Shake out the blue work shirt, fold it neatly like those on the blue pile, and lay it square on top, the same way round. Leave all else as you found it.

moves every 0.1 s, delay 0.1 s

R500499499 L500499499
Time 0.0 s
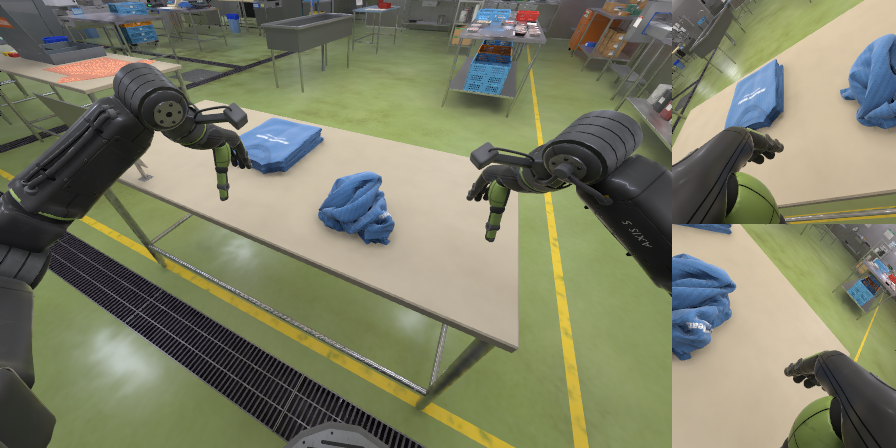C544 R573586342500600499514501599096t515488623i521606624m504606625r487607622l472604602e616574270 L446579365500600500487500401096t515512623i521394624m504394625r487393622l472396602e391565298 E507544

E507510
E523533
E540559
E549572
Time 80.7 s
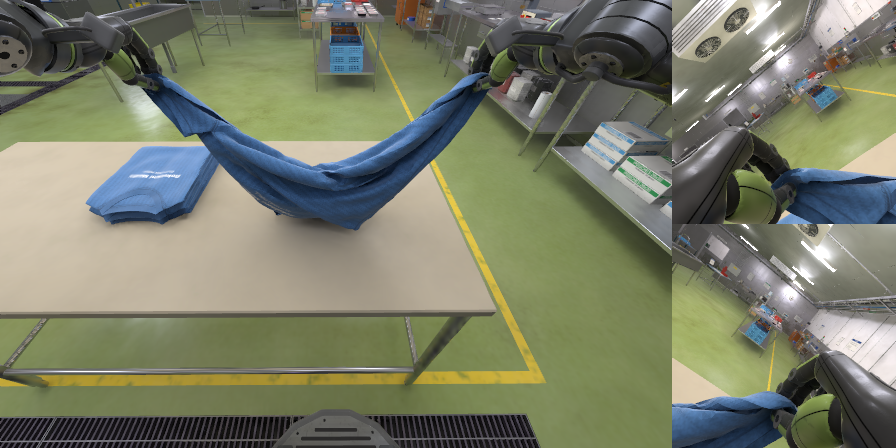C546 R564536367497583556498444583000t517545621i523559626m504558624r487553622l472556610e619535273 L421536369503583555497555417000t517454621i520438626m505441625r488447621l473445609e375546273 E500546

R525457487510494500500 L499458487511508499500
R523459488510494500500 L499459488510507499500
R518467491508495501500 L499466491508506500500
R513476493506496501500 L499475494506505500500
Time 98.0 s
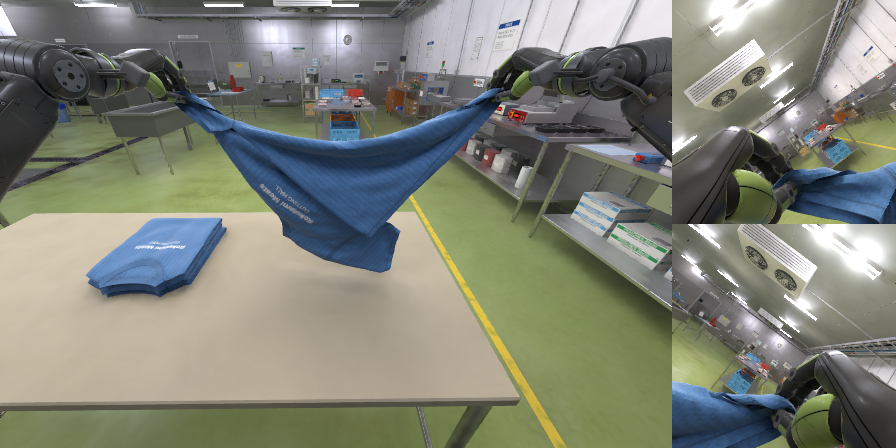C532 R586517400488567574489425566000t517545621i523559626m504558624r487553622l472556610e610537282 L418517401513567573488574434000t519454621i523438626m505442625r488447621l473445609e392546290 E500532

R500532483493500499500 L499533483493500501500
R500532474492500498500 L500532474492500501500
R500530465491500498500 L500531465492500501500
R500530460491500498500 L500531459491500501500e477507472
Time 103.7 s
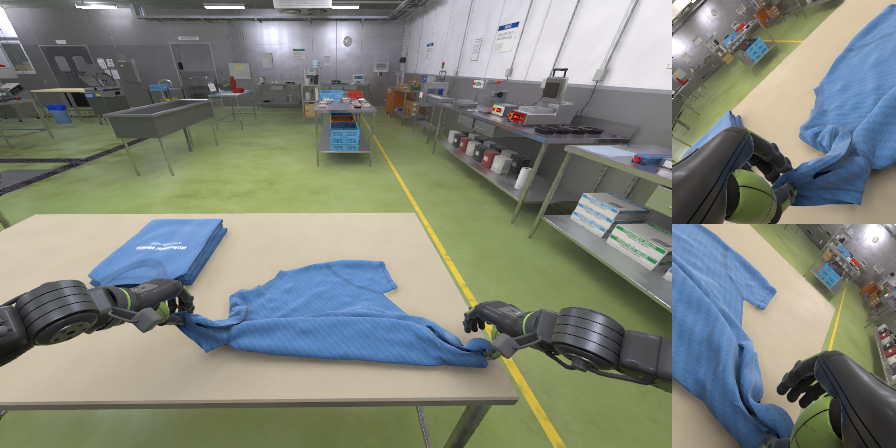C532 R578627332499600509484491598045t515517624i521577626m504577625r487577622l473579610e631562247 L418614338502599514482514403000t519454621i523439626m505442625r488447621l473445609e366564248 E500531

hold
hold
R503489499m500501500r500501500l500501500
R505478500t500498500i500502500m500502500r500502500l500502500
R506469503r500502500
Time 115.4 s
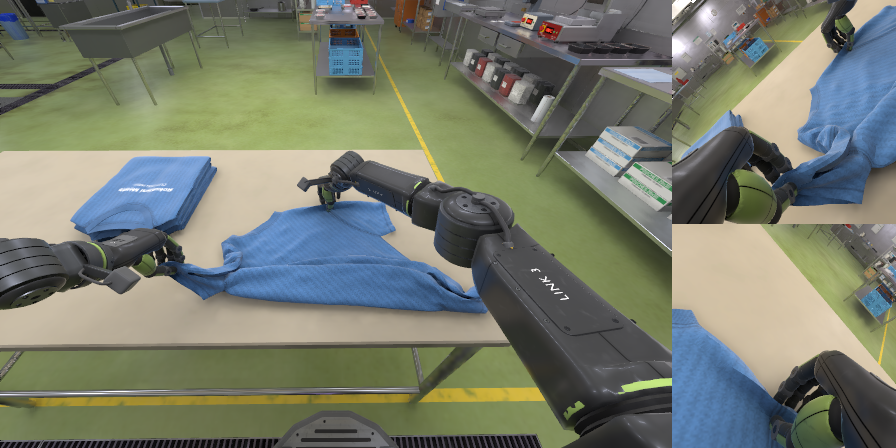C546 R495631394500600500464500593009t516539622i521560624m504564625r487561622l472563610e549567311 L417608323502599514482514403000t519454621i523439626m505442625r488447621l473445609e365551234 E500546

Rt501514495i499492497m500495498r500499500l500498500
Rt502514494i499491497m500495499r500498500
Rt502516493i500489497m500496499
Rt503519491i500487496m500495499r500498500l501498500
Rr500498500
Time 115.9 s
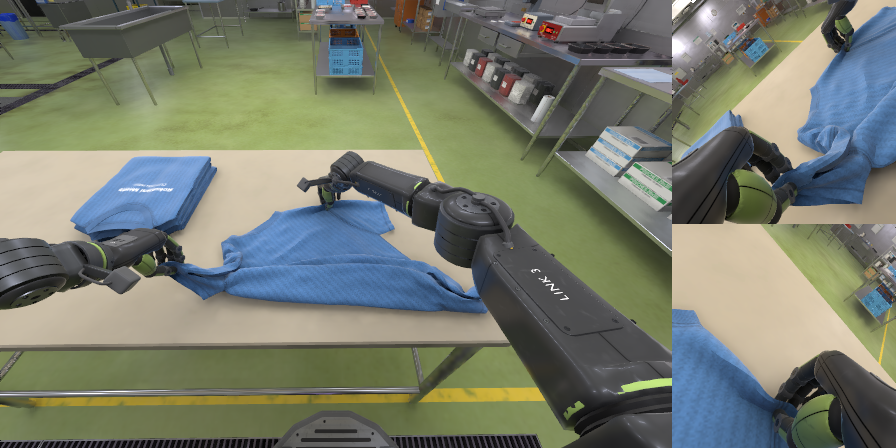C546 R495631394500600500464500593000t516544621i521559624m504560624r487559622l472561610e549567311 L417608323502599514482514403000t519454621i523439626m505442625r488447621l473445609e365551234 E500546

Rt503520490i499486495m500494498r500498500l500498500
Rt502521490i499485495r500498500l500498500
hold
Ri499484494m501494498r500498500l500498500
Rt502522489m501493498
hold
Ri498483494r500499500l500499500
hold
Rt502523489m500493497r500499500l500499500
Rt503524488i499483493m500492497r500499500l500499500
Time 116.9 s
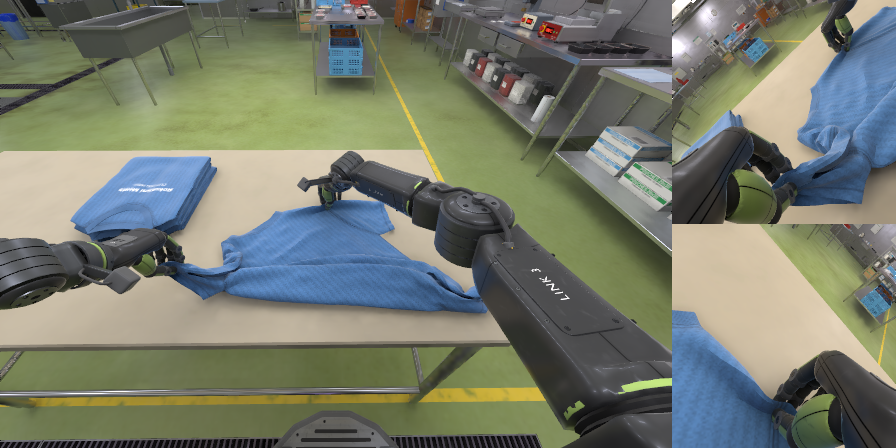C546 R495631394500600501464499593000t516544622i521558625m504558625r487554622l472556610e549567311 L417608323502599514482514403000t519454621i523439626m505442625r488447621l473445609e365551234 E500546

hold
Ri499482493r500499500l500499500
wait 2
L492500500499497500500
L483502500499494500500
L475504500498491500500
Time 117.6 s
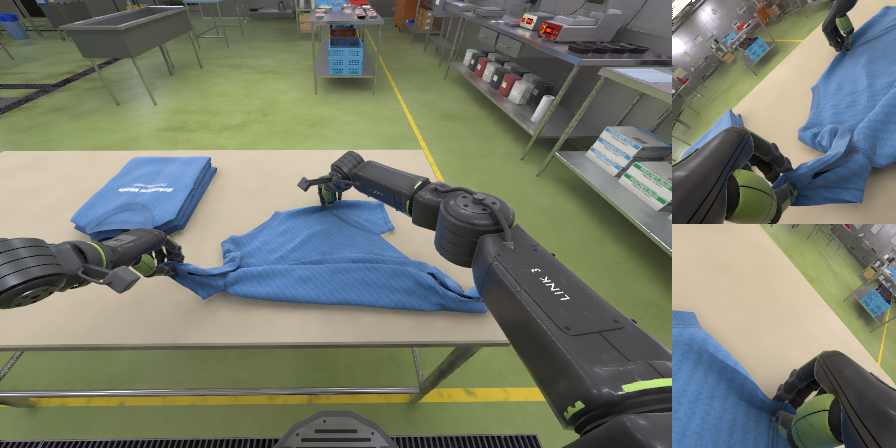C546 R495631394500600501464499593000t517544622i522558626m504558625r487553622l472555610e549567311 L416608323502599513484514402000t519454621i523439626m505442625r488447621l473445609e365551233 E500546

L468506499497488500500
L467508500497487500500
Rr500499500 L469510500498487500500
L471511500498486500500
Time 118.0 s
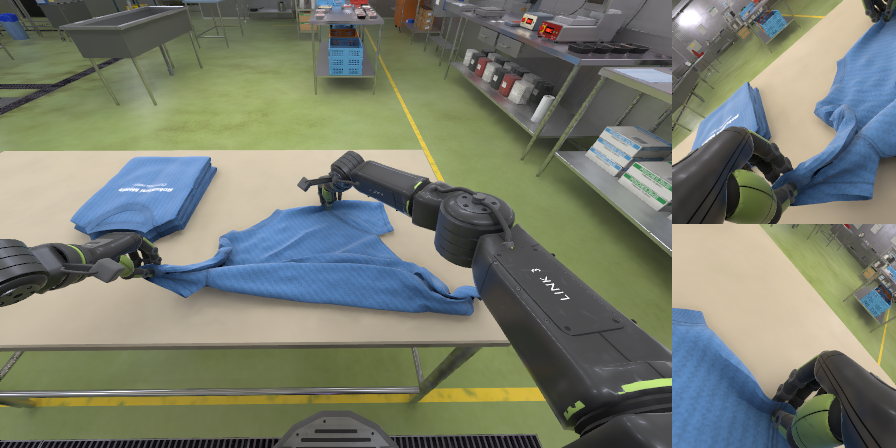C546 R495631394500600501464499593000t517544622i522558626m504558625r487553622l472555610e549567311 L403611324500600510500510400000t518454621i523439626m505442625r488447621l473445609e365549230 E500546

L473512499497486500500
L476513498497487500500
Rl500499500 L477515497497487500500i497519493
L479517494497487500500
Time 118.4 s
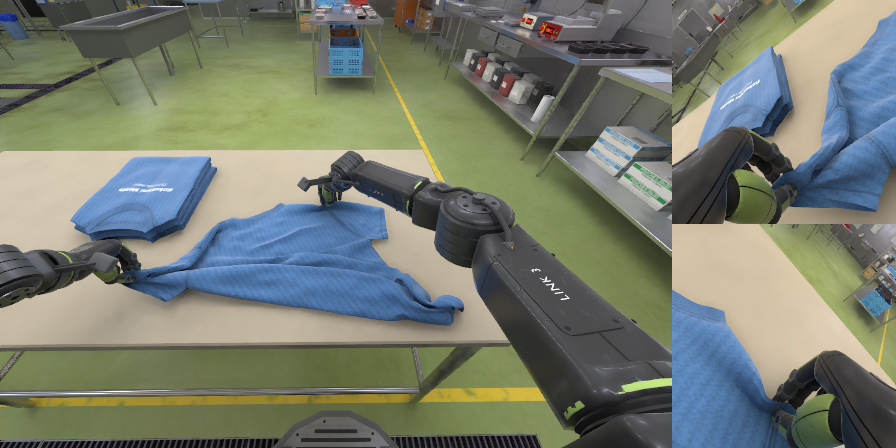C546 R495631394500600501464499593000t517544622i522558626m504558625r487552622l472555610e549567311 L390617323499600506521506402000t518454622i523439626m505442625r488447621l473445609e365549230 E500546

L481518492497487499500m500509496
Rt502525487 L486515493497490499500
L491512495498493500500t502477488i497519492
Rm501492496 L496506497499496501500
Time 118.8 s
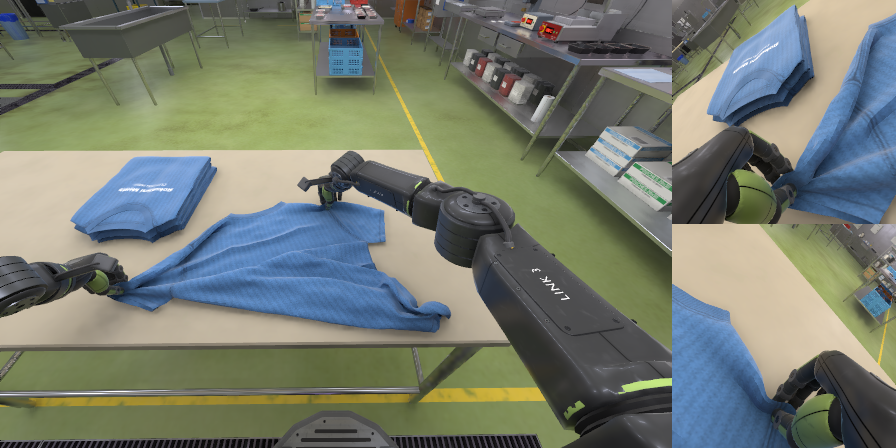C546 R495631394500600501464499593000t517544622i522558626m504557625r487552622l472554610e549567311 L382625321500600501538501408000t517455622i523439626m504442625r488447621l473445609e365550231 E500546

hold
Li499520492
hold
hold
hold
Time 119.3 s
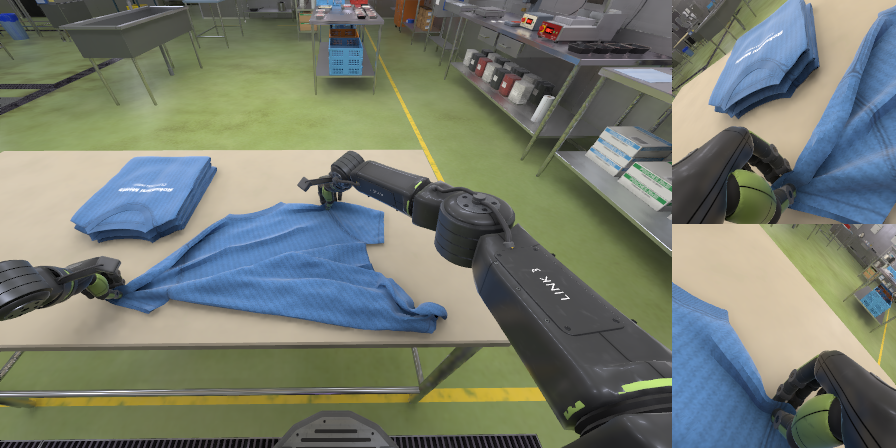C546 R495631394500600501464499593000t517544622i522558626m504558625r487552622l472554610e549567311 L380627320500600500541500409000t517455622i522439626m504442625r488447621l473445609e365550231 E500546

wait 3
Lt502479489i498518493m500508496
Lt500490496i499513496m500505498r500498500l500498500
Lt499508502i500502499m500497500r500492500l500494500
Lt499514502i501498499m500495500r500492500
Lt498515502r500493500l500494500
Lt499511501i500497500l500495500
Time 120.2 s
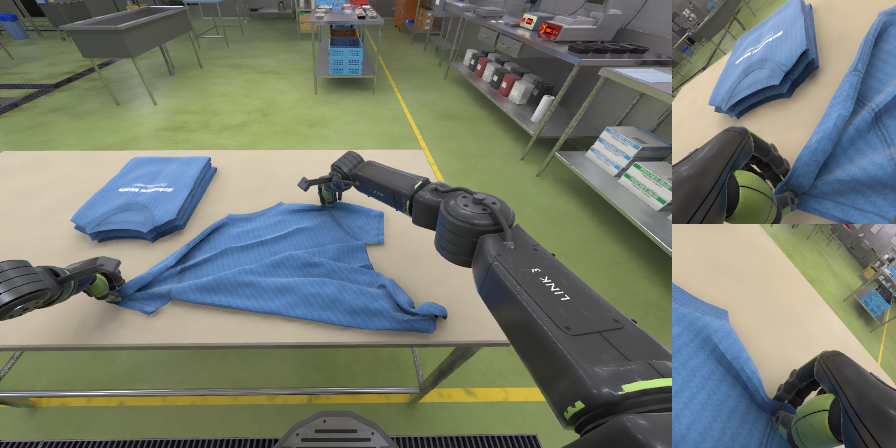C546 R495631394500600501464499593000t517544622i522558626m504558625r487552622l472554610e549567311 L380627320500600500541500409010t516464624i521439625m504439625r488439621l473439609e365550231 E500546

Lt500503501
hold
Lt500504500i500495500m500495500r500494500l500494500
Lt500504500
hold
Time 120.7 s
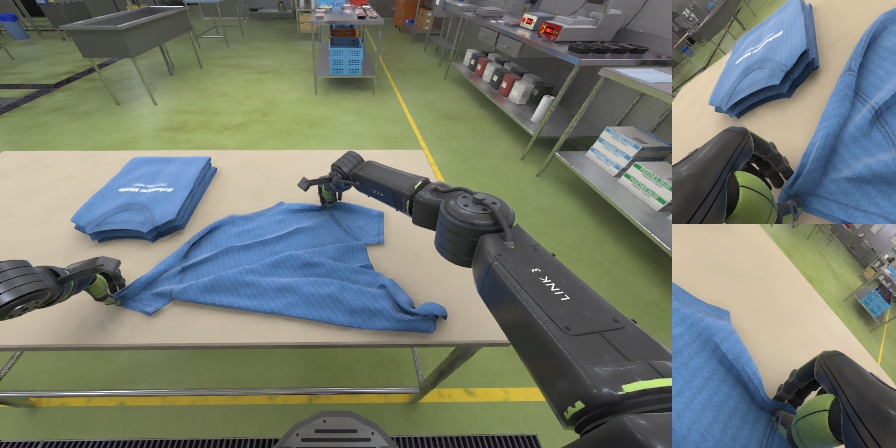C546 R495631394500600501464499593000t517544622i522558626m504558625r487552622l472554610e549567311 L380627320499600500541500409019t515471625i521436625m504436625r488436621l473434609e365550231 E500546

hold
Lt500506500i500494500m500494500r500494500l500494500
hold
Lr500496500
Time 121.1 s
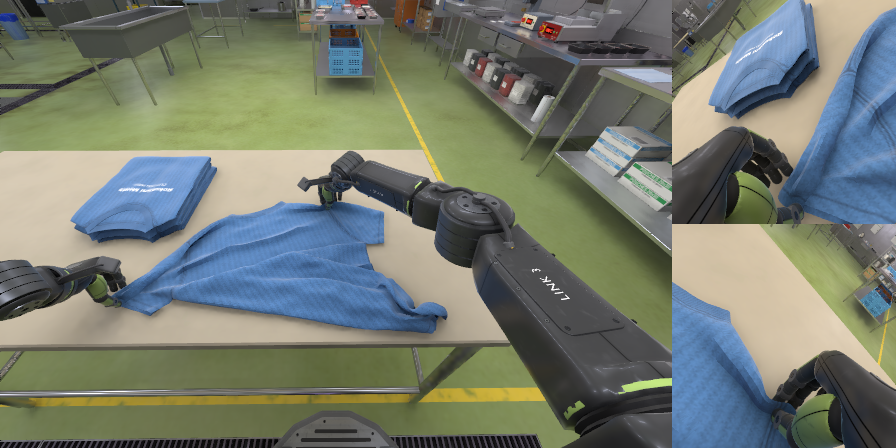C546 R495631394500600501464499593000t517544622i522558626m504558625r487552622l472554610e549567311 L380627320500600500541500409032t515476625i521429625m504429625r488429622l473427609e365550231 E500546

hold
hold
hold
Lt500503500i500497500m500497500r500497500l500497500
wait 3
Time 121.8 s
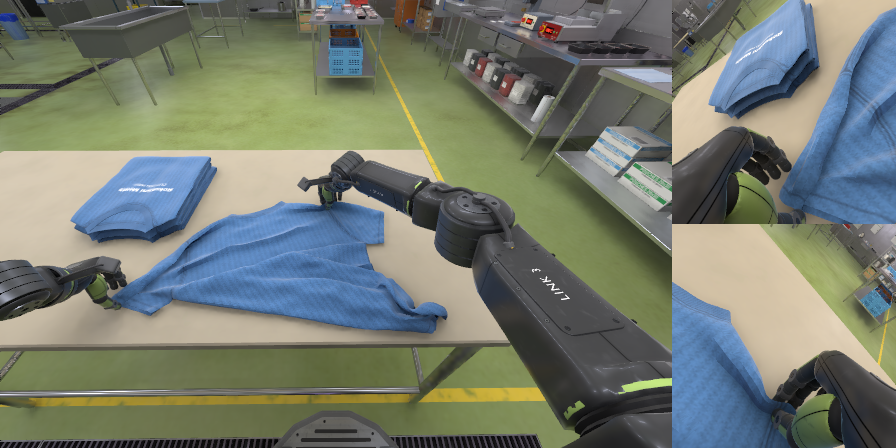C546 R495631394500600501464499593000t517544622i522558626m504558625r487552622l472554610e549567311 L380627320500600500541500409042t515481624i521424625m504424625r488424622l473422609e365550231 E500546

hold
hold
L504488503500499499500
L507477508500498499500
L511473513500497500500
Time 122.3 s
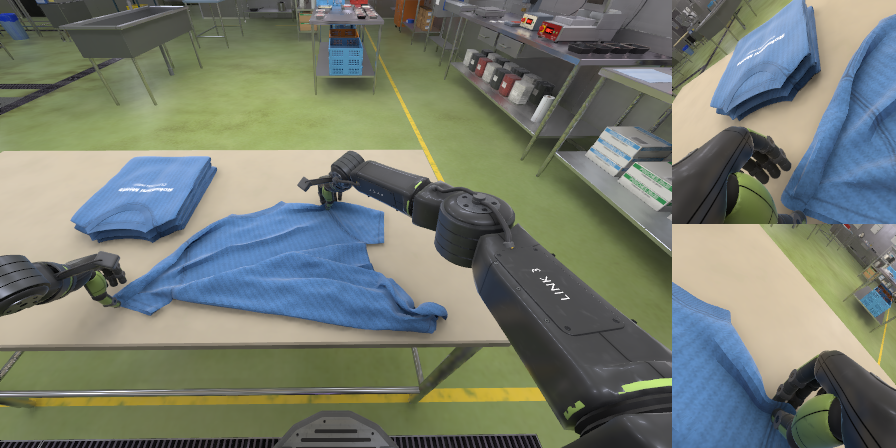C546 R495631394500600501464499593000t517544622i522558626m504558625r487552622l472554610e549567311 L381624321500600500542500409043t515482624i521424625m504424625r488423622l473422609e365550231 E500546

L515475519500496501500
L518484523500495500500
L520493526500495500500
L523499529500495500500
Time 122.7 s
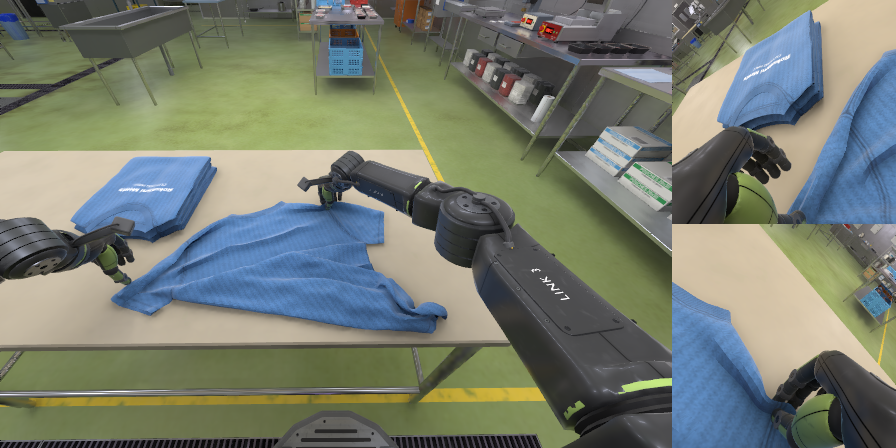C546 R495631394500600501464499593000t517544622i522558626m504558625r487552622l472554610e549567311 L388616330500600500548500412043t515482624i521424625m504424625r488423622l473422609e365554239 E500546

L526501531500496501500
L528502534500496501500e512515547
L529503536501496500500e515513546
L525502531501496500500e516513539
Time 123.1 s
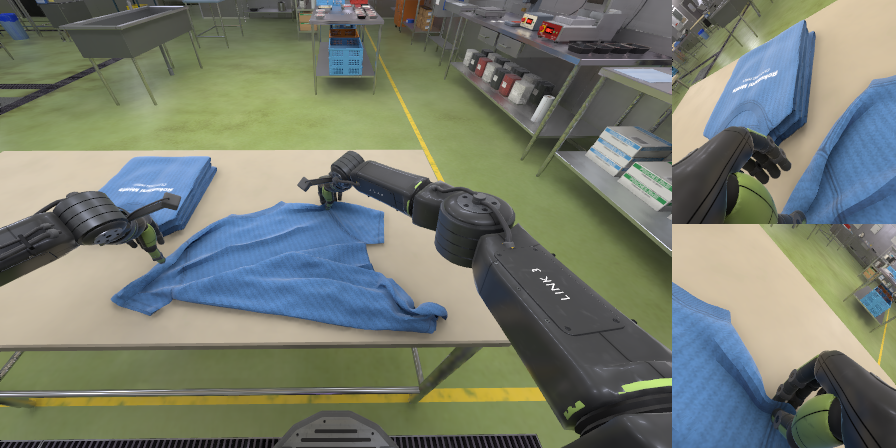C546 R495631394500600501464499593000t517544622i522558626m504558625r487552622l472554610e549567311 L399617344500600500554500416043t515482624i521424625m504424625r488423622l473422609e369562257 E500546

L519503521
L511501511500499500500
hold
hold
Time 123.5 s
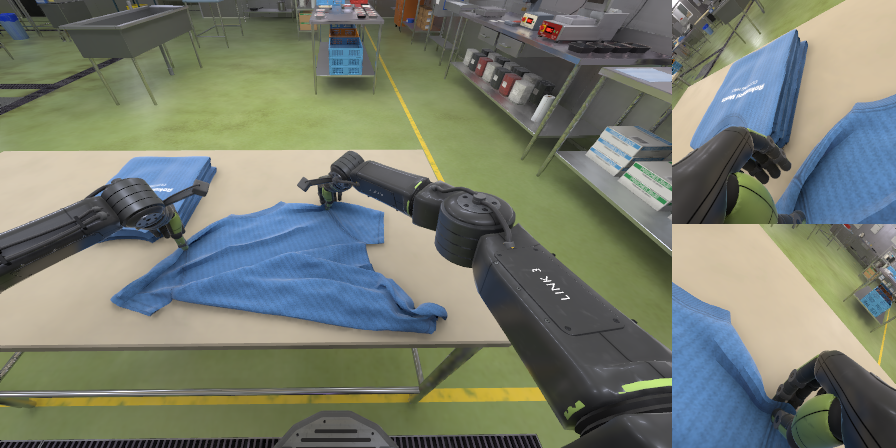C546 R495631394499600500464499593000t517544622i522558626m504558625r487552622l472554610e549567311 L406618352500600500557499418043t515482624i521424625m504424625r488423622l473422609e374566270 E500546

hold
hold
hold
L500503501m500501500
L498508502t500498500m501500500r500501500l500501500
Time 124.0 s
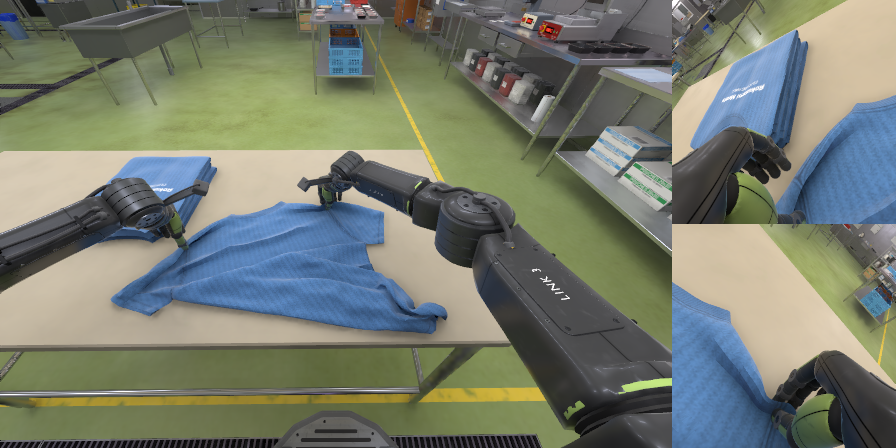C546 R495631394500600501464499593000t517544622i522558626m504558625r487552622l472554610e549567311 L406618352500600500556500417043t515482624i521424625m504424625r488423622l473422609e375566270 E500546

L498513504t500499500i500501500m500501500
L497516505t500499500i499500500m500500501r500502500
L497518506t501495499i500502500m500501500r500501500l500501500
L496517506t500499500i500499500r500501500
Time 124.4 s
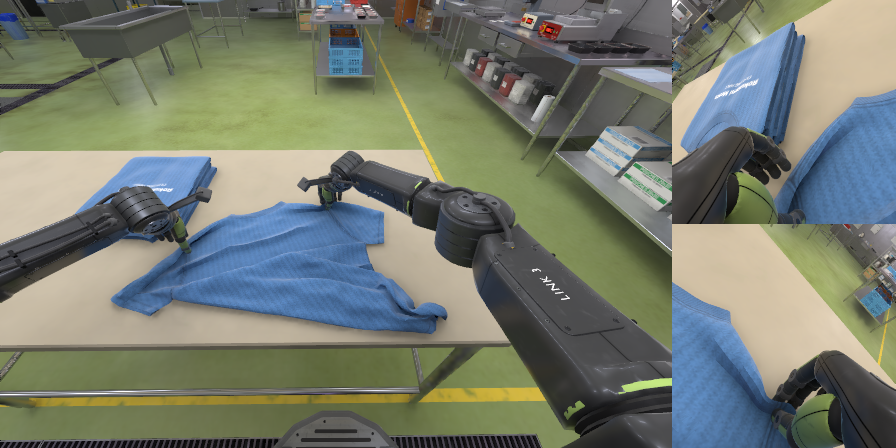C546 R495631394500600501464499593000t517544622i522558626m504558625r487552622l472554610e549567311 L404625354500600500557499418042t515481624i521424625m504424626r488425622l472422609e375568271 E500546

L497514504t500496499i500502500m500502499
L499510503t500502500m500501500
L500504501
hold
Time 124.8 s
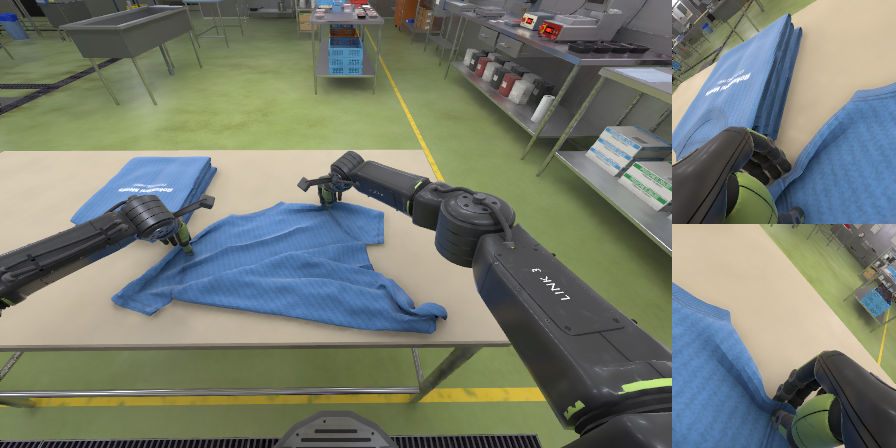C546 R495631394500600501464499593000t517544622i522558626m504558625r487552622l472554610e549567311 L403630357500600500556500417038t514479624i521426625m504426625r488425622l472423609e376570272 E500546

L501501499
Lt500502501
Li500499500r500503500l500503500
Lt501495500i500502500m500502500r500506500l500506500
Lt501488498i500506499m500504499
Lt502484497i500508499m500505499l500504500
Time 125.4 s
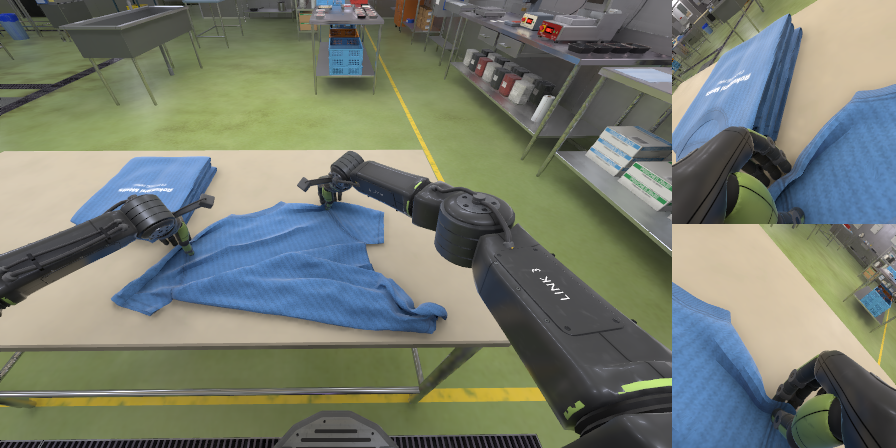C546 R495631394500600501464499593000t517544622i522558626m504558625r487552622l472554610e549567311 L403630357500600500557500418036t515478624i521427625m504427625r488429622l472427609e376570272 E500546

Lt501486497i500508499m500505499r500503500l500503500
Lt501493499r500503500l500503500
Lt500500501m500503500r500504500l500504500
Lt500503501r500504500l500504500
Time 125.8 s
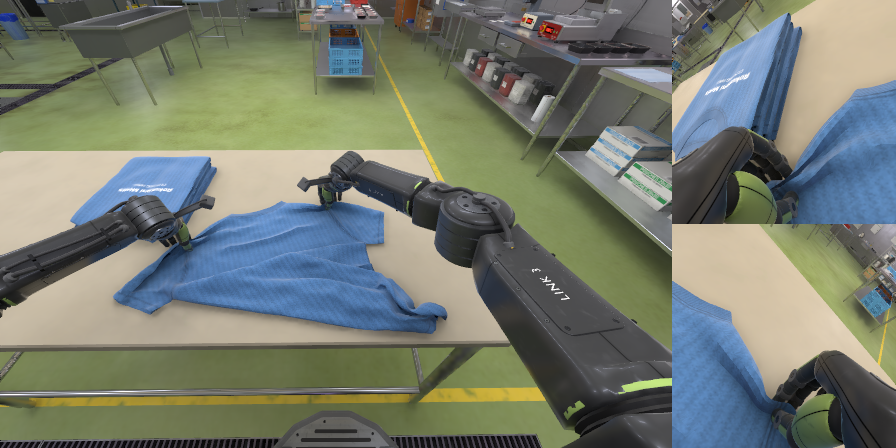C546 R495631394500600501464499593000t517544622i522558626m504558625r487552622l472554610e549567311 L403631357500600500557500418014t516463622i521436624m504432624r488433622l472431609e377571272 E500546

Lt499505502i500499501r500501500l500501500
Lt499508502i500495501m500498501r500499500l500498500
Lt499510502i500497501m500500501r500497500l500497500
Lt499507502i500501501m500502501r500499500l500499500
Lt500499500i500502500m500501500r500503500l500503500
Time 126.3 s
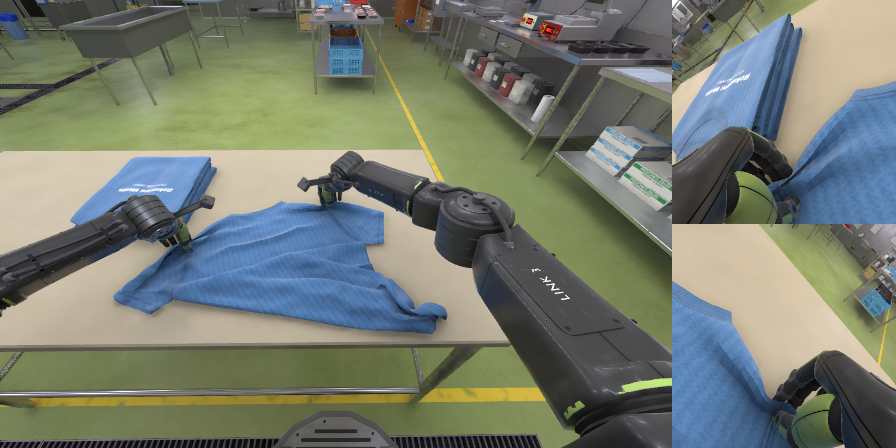C546 R495631394500600501464499593000t517544622i522558626m504558625r487552622l472554610e549567311 L403630357500600500556500417021t515468623i521432625m504432625r488434622l472432609e376571272 E500546

Lt501491498i500505499m500501499
Lt501487497i500506498m500502499r500504500l500504500
hold
Lt501490497i500505499m500503499
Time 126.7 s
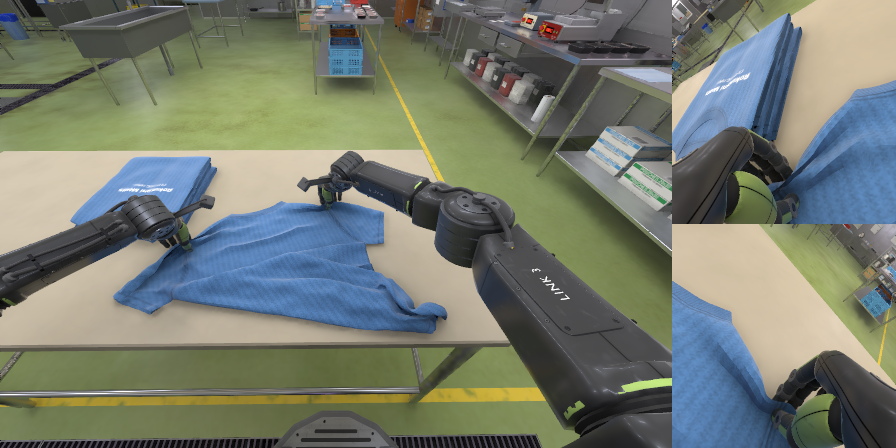C546 R495631394500600501464499593000t517544622i522558626m504558625r487552622l472554610e549567311 L403631357500600500557500417012t516463622i521437624m504434625r488437622l472435609e376571272 E500546

Lt501490497i500505499m500504499r500501500l501501500
Lt501490496i500506498m500504499r500502500l500502500
Lt501489495i499508497m500504499
Lt501488495i499509497m500504499r500502500l500502500
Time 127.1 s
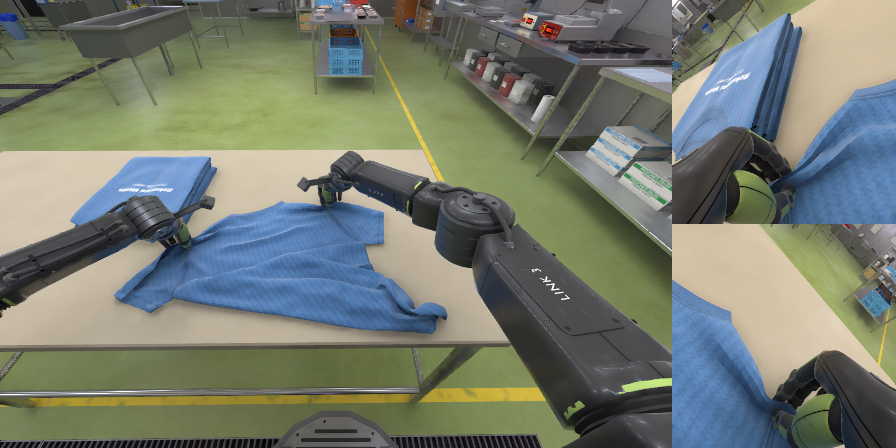C546 R495631394500600501464499593000t517544622i522558626m504558625r487552622l472554610e549567311 L403631357500600500557500418002t516456621i521440624m504439624r488439622l472437609e377571272 E500546

Lt502486494i499510497m500504499
Lt503482491i500513496m500505498r500501500
Lt503481490m500505498r500501500l500501500
Lt503480490i500514495m500506498r500502500l500502500
hold
Li499515495
Lt502480490m501506498r500501500
Lt502479490l500501500
Lr500501500
Li498516494m500507497r500501500l500501500
Lt502478489l500501500
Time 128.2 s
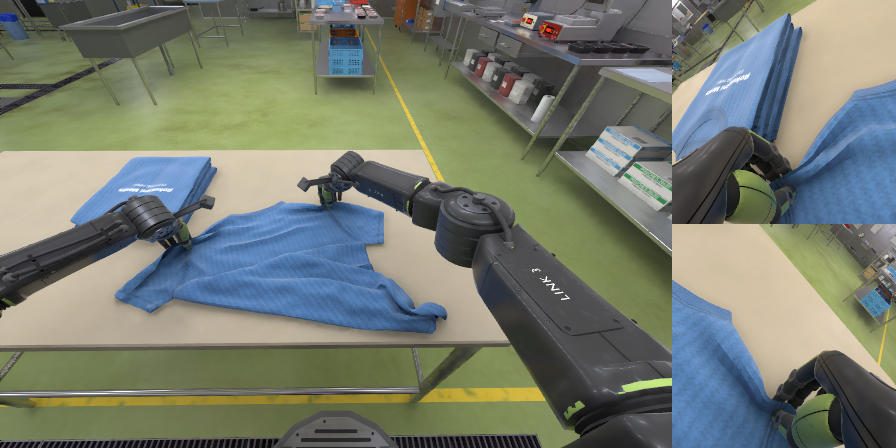C546 R495631394499600501464499593000t517544622i522558626m504558625r487552622l472554610e549567311 L403631357500600500556500417000t516455621i521439625m504441624r488444622l472442609e376571272 E500546

Li499517494r500501500
hold
Lr500501500
Ll500501500
Lm500507497
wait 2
R503492497501500500500 L503490500501501501500
R505479495502501501500 L507478500503503502500
R508463494505503502500i498481492 L511464500505505503500i498518493
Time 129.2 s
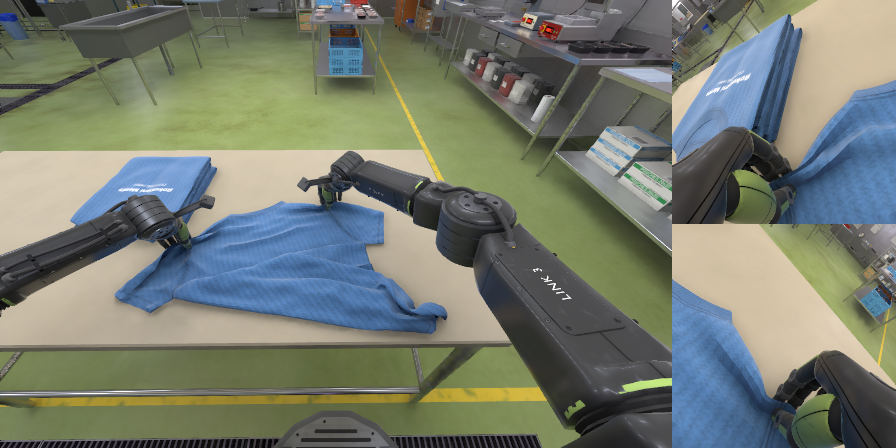C546 R495630393500600501464499593000t517545622i522558626m504558625r487552622l472554610e551567311 L403629357500600500556500417000t517455622i522439625m503441624r488445622l472443609e377570271 E500546

R511453491506504502500 L513454500506506504500r500501500
R513451489507504503500 L514452500506506504500t502478488e498487501
R514452489507503503500 L516453501506506504500e499487503
R516454490506503502500 L517455502506507503500e501488505
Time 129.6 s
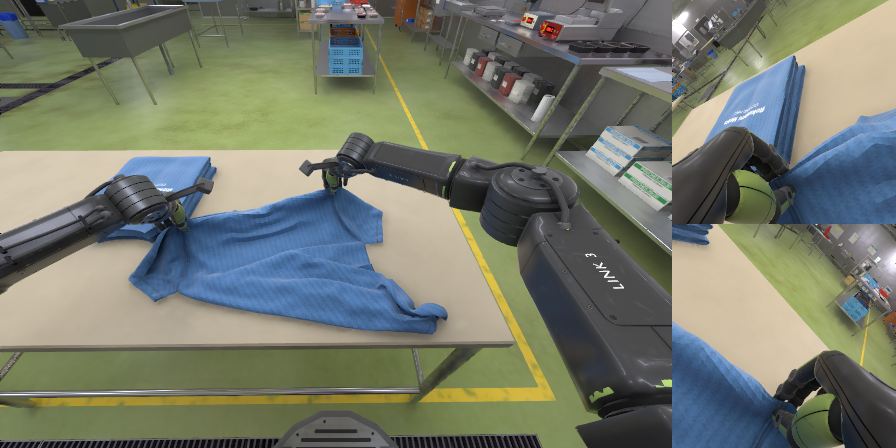C546 R499612390497599510469489594000t517545622i522558626m504558625r487552622l472554610e565556311 L408612357495599509549510413000t516455621i519439625m503442624r488445622l472443609e375566271 E500546

R518456489506504502500 L518456503506507502500
R521457488506504502500 L519457502507507502500
R525458487506504501500 L521458501507507503500
R527458486506504501500 L521458502506507503500
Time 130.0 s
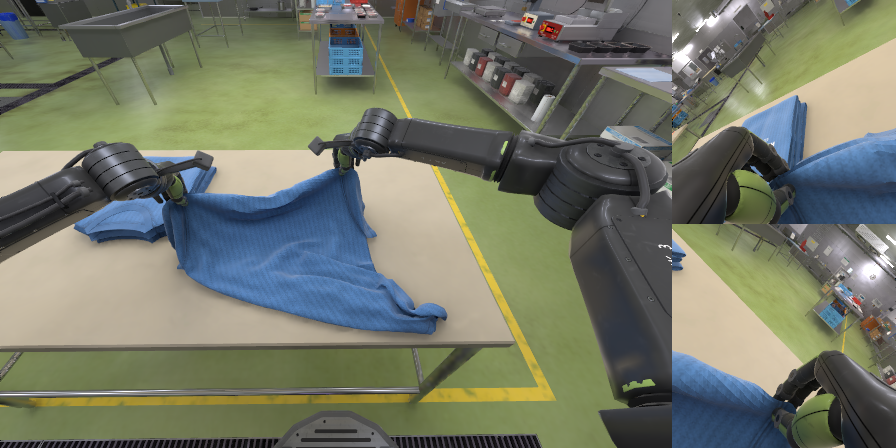C546 R506593386495598521475479594000t517545622i522559626m504558625r487552622l472554610e578546308 L416593359493598520539521410000t516455621i519439625m503442624r488445622l472443609e376561273 E500546

R528459485506503502500 L522458502506507502500
R529460486506503502500 L522459502506507502500
R529460486506504501500 L522459502507507502500e506486511
R528459485506504501500 L521459502507507502500
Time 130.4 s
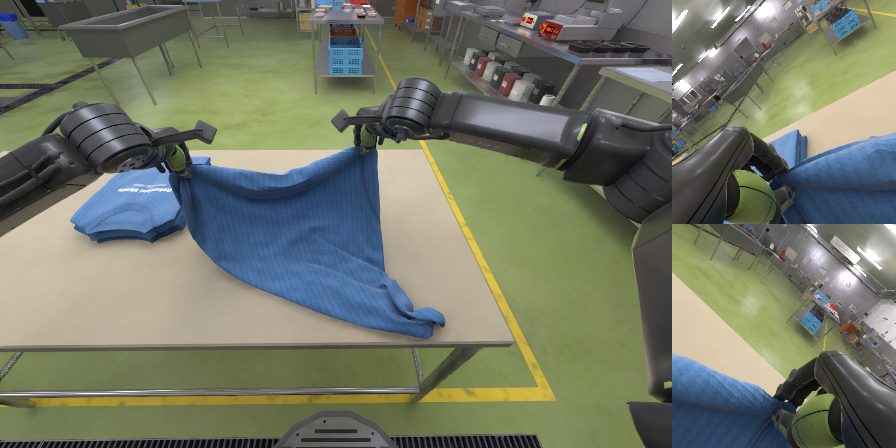C546 R518575381494595531481469593000t517545622i522559626m504558625r487552622l472554610e591538301 L425575361492595530528531409000t516455621i519439625m503442624r488446622l472443609e378557277 E500546

R526459485506504502500 L520458502506507502500
R525458485507504502500 L520457501507507502500
R524457486508504501500e517486482 L519457501508507502500
R522457486509504501500e515486482 L518457501510506502500
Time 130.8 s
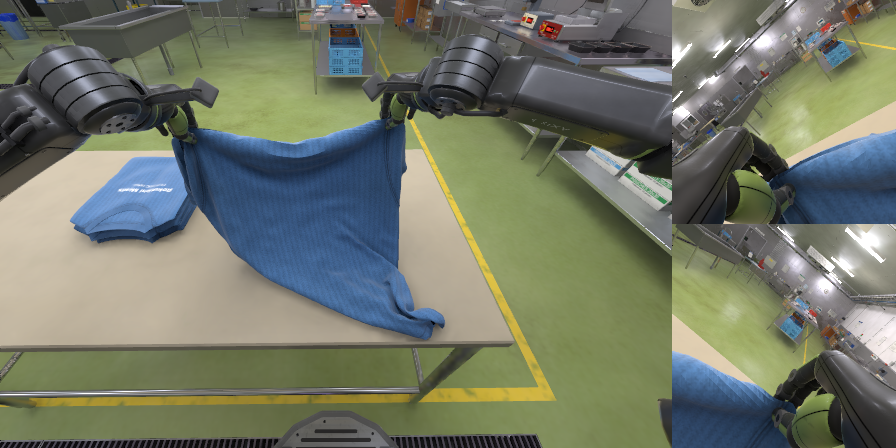C546 R529556375494591541487459590000t517546622i523559626m504558625r487552622l472554610e601533293 L434556362493591540517541410000t516454621i519439625m503442624r488446622l472443609e381551282 E500546

R520457485511505501500 L518456500512506501500
R519456485512505500500 L517456500512506501500
R518455485512505500500 L516456500512506501500i501519493
R517456486511505501500 L515455500512506501500e507488506
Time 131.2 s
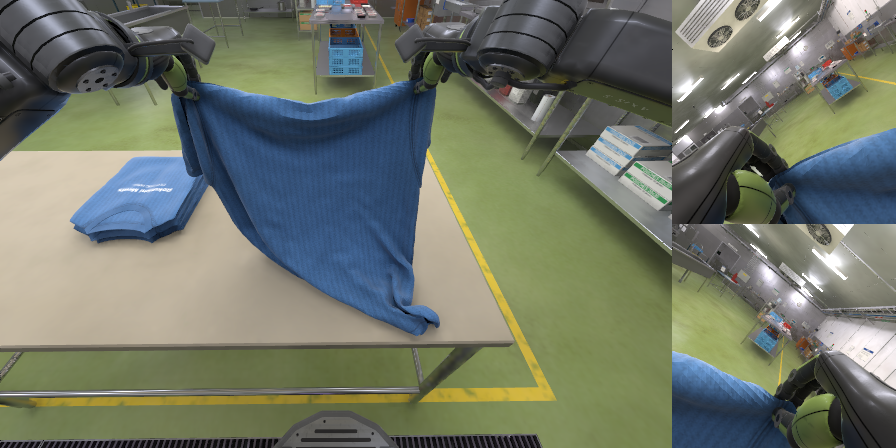C546 R538537370496583556494444583000t516546621i523559626m504558625r487552622l472554610e607528285 L441537364496583555508555417000t516454621i519438625m503442624r488446622l472443609e385546286 E500546

R515458487511504501500 L514457500512506501500e506487504
R512465488509503501500 L512465500510505501500m501507498e506489504
R509474491507503500500 L508475500507503500500
R504486496504502500500 L504486499504502500500
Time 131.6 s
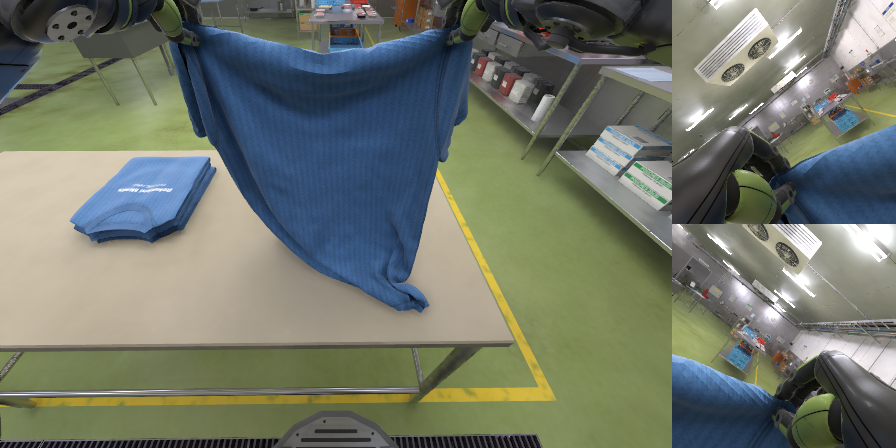C546 R545519365499573568500432573000t516546621i523559626m504558625r487552622l472554610e611524279 L448519365500573568500568427000t518454621i522438626m504442624r488446622l472443609e388541289 E500546

R501495498 L501495499t501478489l500501500
R500499499
hold
Lm501507497r500501500
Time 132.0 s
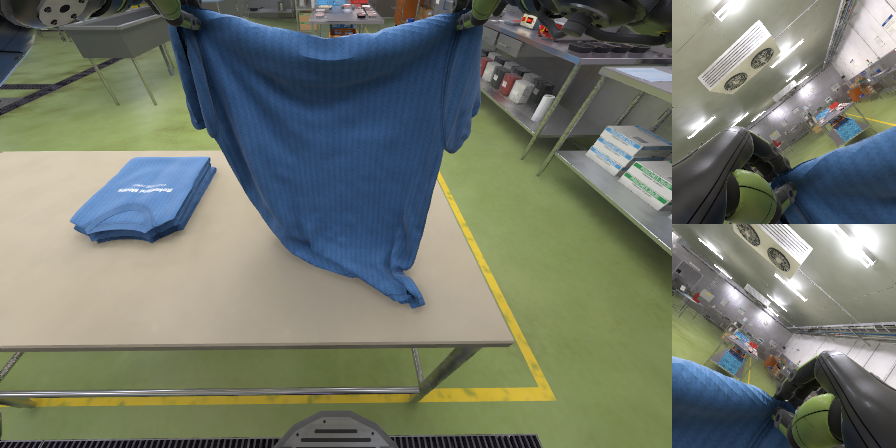C546 R546516364501571571501429571000t516546621i523559626m504558625r487552622l472554610e611524279 L449516365501571571499571429000t518454621i522438626m504443625r488446622l472444609e388540289 E500546

Lt501478488i498520492
R500499498
L499500498
hold
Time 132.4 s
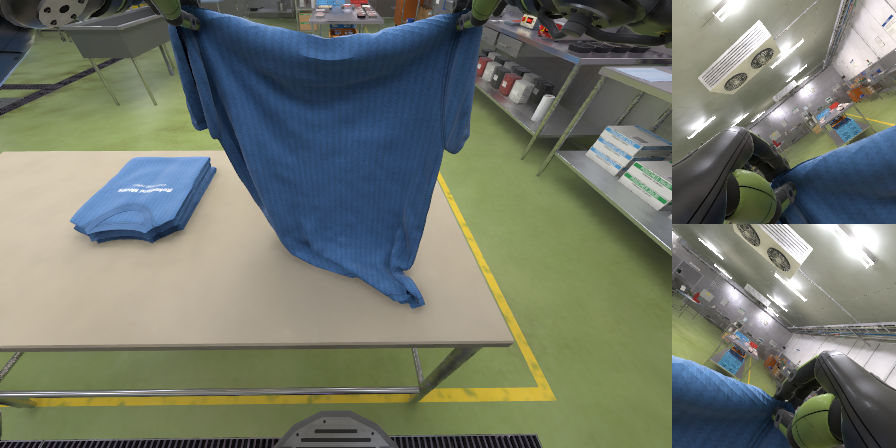C546 R546516364501571571501429571000t516546621i523559626m504558625r487552622l472554610e611524279 L449516365501571571499571429000t518454621i520438626m505443625r488446622l472444609e388540289 E500546

hold
hold
B498500500
B492500500
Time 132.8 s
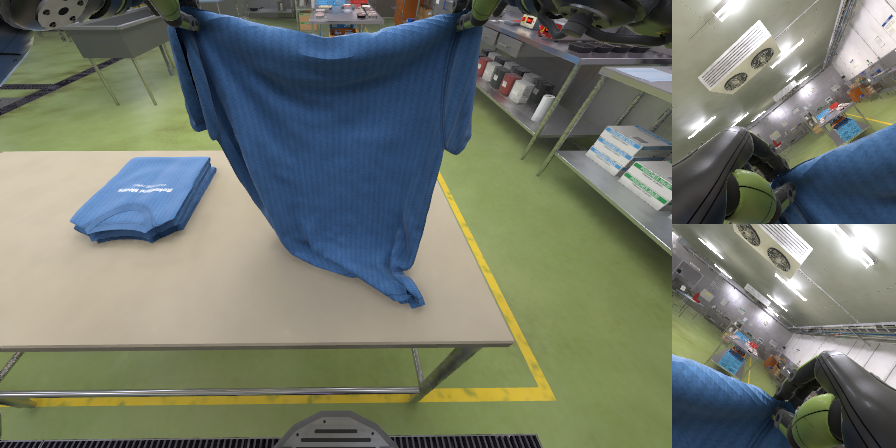C546 R546516364501571571501429571000t516546621i523559626m504558625r487552622l472554610e611524279 L449516365501571571499571429000t517454621i520438626m505443625r488446622l472444609e388540289 E500546

B482500500
B471501500
B462501501
B454501501
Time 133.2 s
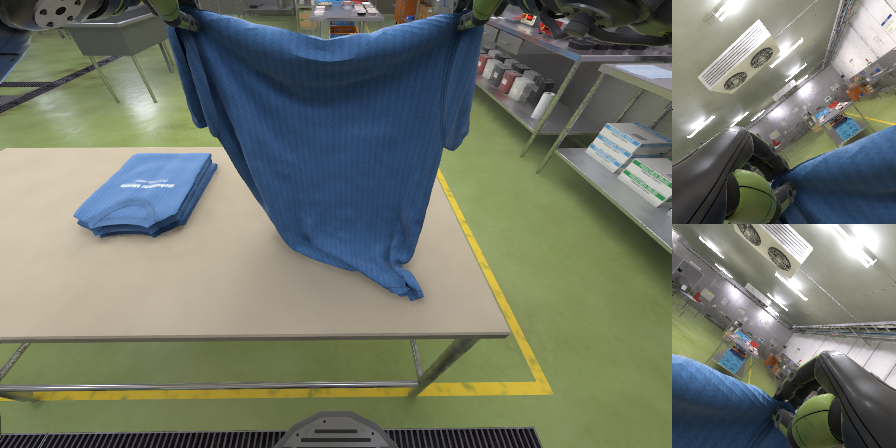C547 R546516363501571570501430571000t516546621i523559626m504558625r487552622l472554610e611523276 L449516364501571570499570429000t517454621i520438626m505443625r488446622l472444609e388540287 E500546

B446501501
B441501500
B437501500
B434501501
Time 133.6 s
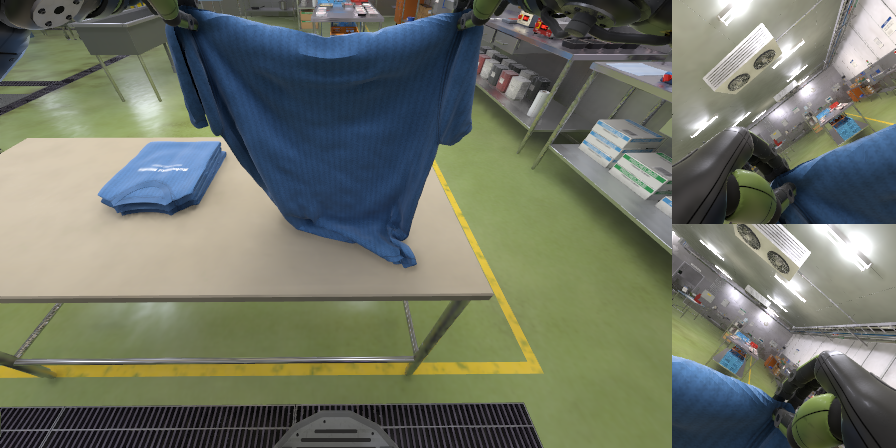C546 R546516363501571571501429571000t516546621i523559626m504558625r487552622l472554610e611524278 L449516364501571571499571429000t517454621i520438626m505443625r488446622l472444609e388540288 E500546

B433501501
B433502501
B435502500
B439501500
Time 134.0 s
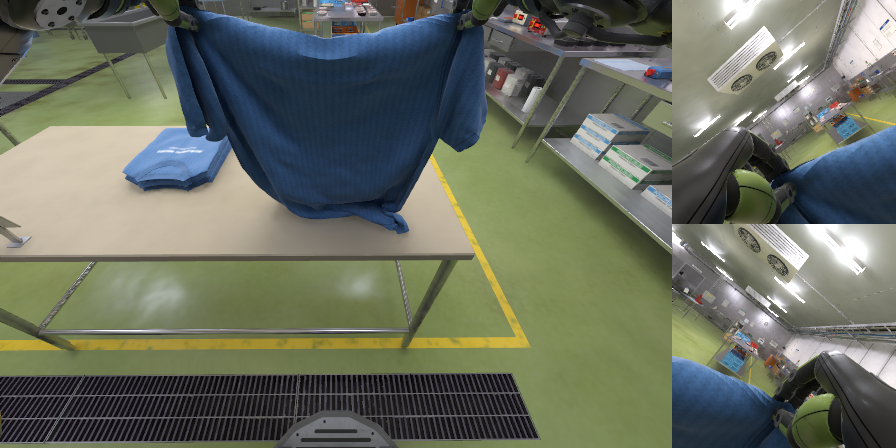C546 R546516364501571571501429571000t516546621i523559626m504558625r487552622l472554610e611524279 L449516364501571571499571429000t517454621i520438626m505443625r488446622l472444609e388540289 E500546

B444501501
B451501501
B459501500
B468500500
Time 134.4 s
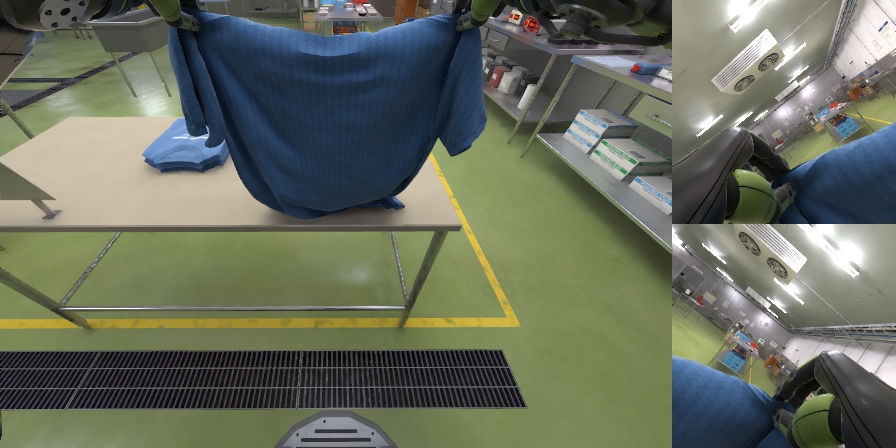C546 R546516364501571571501429571000t516546621i523559626m504558625r487552622l472554610e611524280 L449516365501571571499571429000t517454621i520438626m505443625r488446622l472444609e388540290 E500546

B477500500
B487500500
hold
B499500501
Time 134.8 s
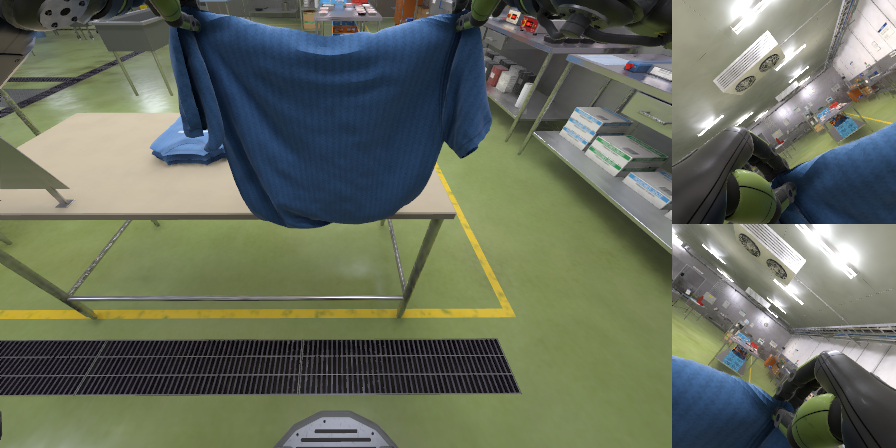C546 R546516364501570571501429570000t516546621i523559626m504558625r487552622l472554610e611524280 L449516365501571571499571429000t517454621i520438626m505443625r488446622l472444609e388540290 E500546

R500500502 B499500500
B498500500
B496500500
B495501500
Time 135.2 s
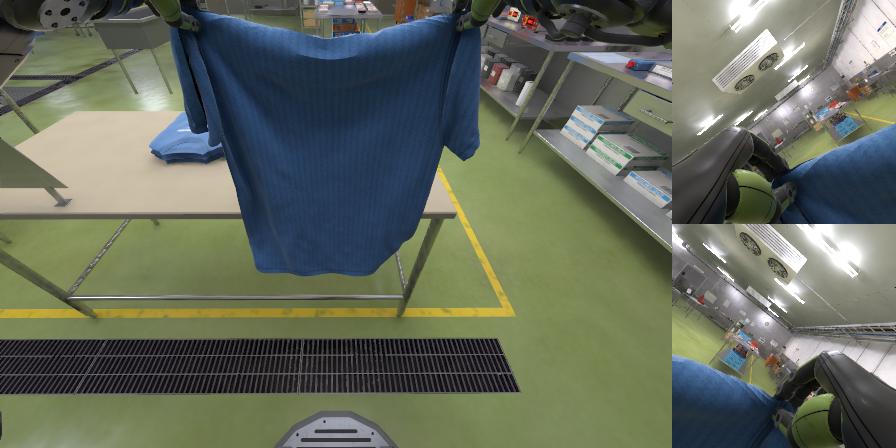C546 R546516364501571570501430571000t516546621i523559626m504558625r487552622l472554610e611524278 L449516365501571570499570429000t517454621i520438626m505443625r488446622l472444609e388540288 E500546

B495501500
B494500500
B493500500
B493500500
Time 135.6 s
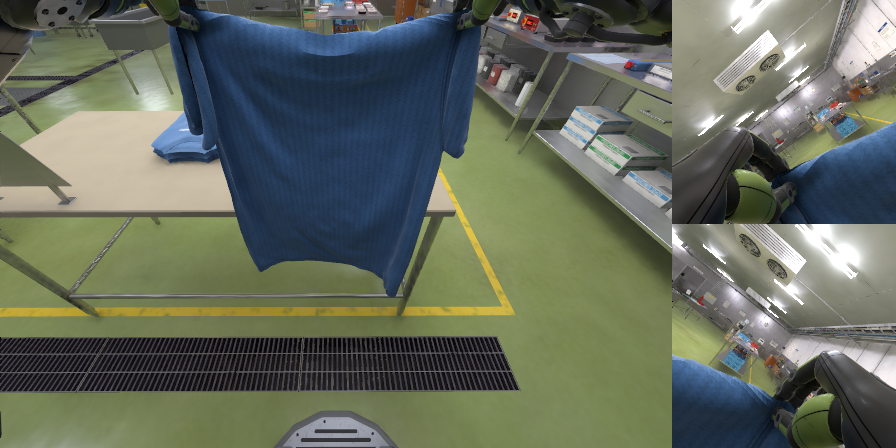C546 R546516364501571571501429571000t516546621i523559626m504558625r487552622l472554610e611524279 L449516365501571571499571429000t517454621i520438626m505443625r488446622l472444609e388540289 E500546

B492500500
B491500500
B491500500
B490500500
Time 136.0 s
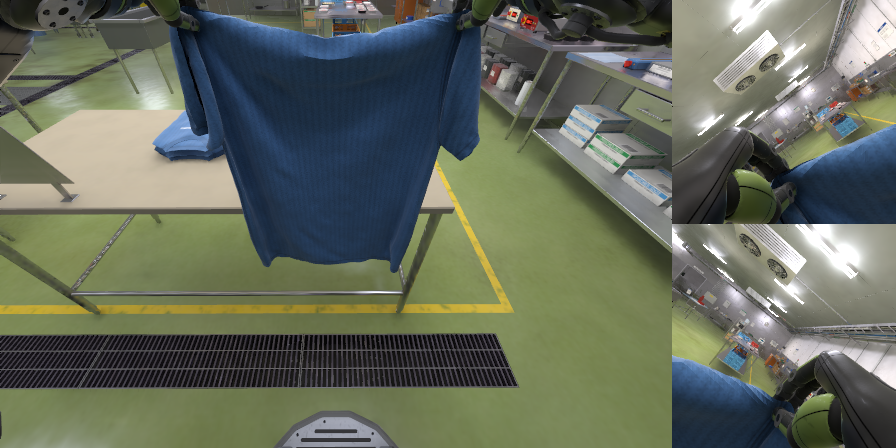C546 R546516364501571571501429571000t516546621i523559626m504558625r487552622l472554610e611524278 L449516365501571571499571429000t517454621i520438626m505443625r488446622l472444609e388540289 E500546

B490500500
B490500500
B490500501
B489501501
